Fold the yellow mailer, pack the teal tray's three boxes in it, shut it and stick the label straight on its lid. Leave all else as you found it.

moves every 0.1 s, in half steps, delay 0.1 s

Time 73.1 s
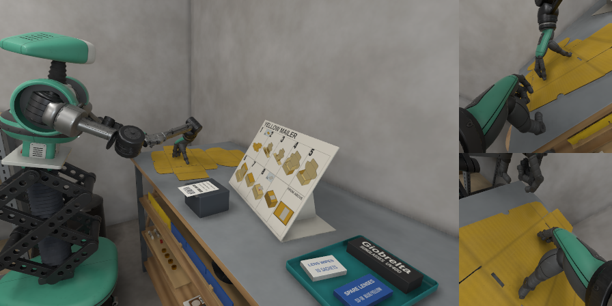C517 R441613565500600500438499578096t514474616i521618618m504616619r487615617l472608600e409569482 L397604568533593517416537459030t516484607i516423608m506456575r490460566l478461560e324590624

Rt499495495m500507494r500508493
Ri500502497r500505496
Rt499500499
R499500498500502500500m500501500l499503496
R503500495500504500500l499503496
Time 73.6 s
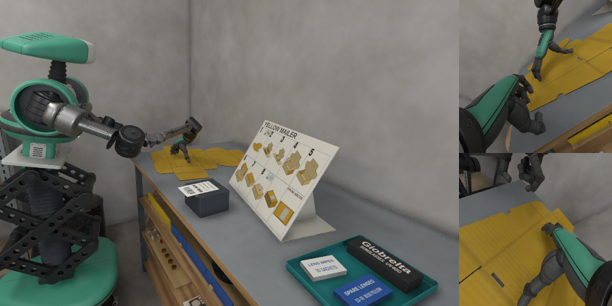C517 R441613565500600500438500578096t515464606i521630607m504630608r487630605l470622587e409569482 L397604568533593517417537459030t516484607i516423608m506456575r490460566l478461560e324590624

R506500490500506500500
R509500485500508500500
R511502480500512500500
R513502478500516500500
R514504476500518500500
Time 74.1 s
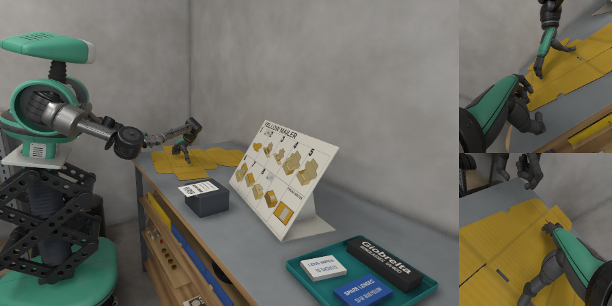C517 R443613562500600500442500581096t515464606i521630607m504631608r487631605l470623586e409570479 L397604568533593516416537459030t516484607i516423608m506456575r490460566l478461560e324590624

R516504475500518500500
R516506475500516500500
R514504476502516499500
R512504476500516500500
R511502480500514500500
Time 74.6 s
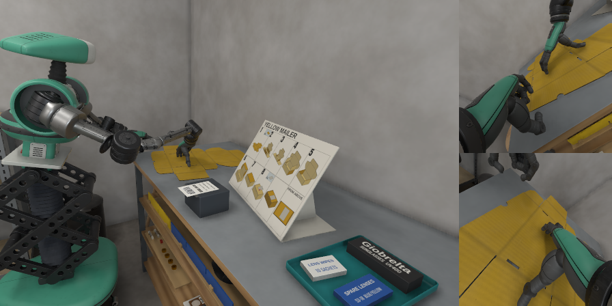C517 R447614556500600500455500589096t515464606i521630607m504631608r487631605l470623586e408572471 L397604568533593516416537459030t516484607i516423608m506456575r490460566l478461560e324590624

R511502485500510500500
R508500490500508500500
R504500493
R501500496500502500500
hold
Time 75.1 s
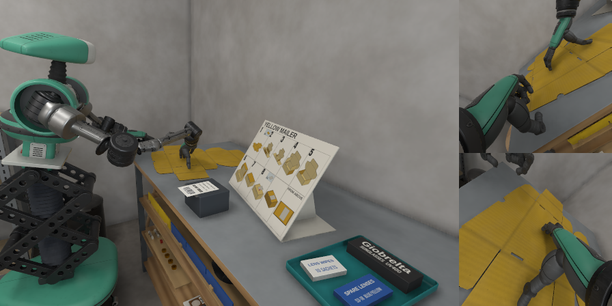C517 R450615552500600500465500594096t515464606i521630607m504631608r487631605l470623586e408572467 L397604568533593517416537459030t516484607i516423608m506456575r490460566l478461560e324590624

hold
R501500502501500498500
R501500502503500495500
R502500499504500493500
R502500499503500489500
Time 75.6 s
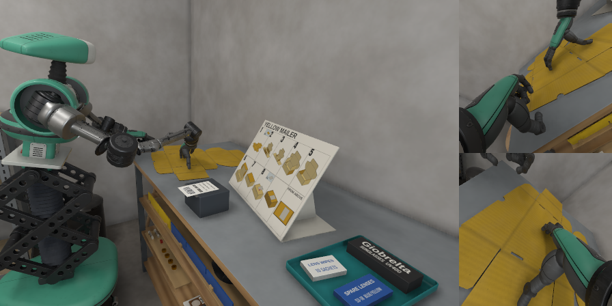C517 R450615552502600501465500594096t515464606i521630607m504631608r487631605l470623586e408573466 L397604568533593517416537459030t516484607i516423608m506456575r490460566l478461560e324590624

R502502499504500484500
R501502502506500484500
R502502501508500481500
R502502501506500482500
R501500502506500484500
